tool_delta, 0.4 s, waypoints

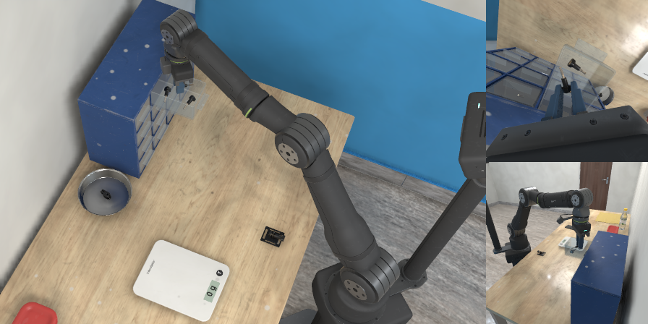R -50 1488 1134, 0 100 0, 32 0 -95, 17. Camera 1772, 7 85 52, 100 -8 0

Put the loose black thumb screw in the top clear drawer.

R500500538500500500515
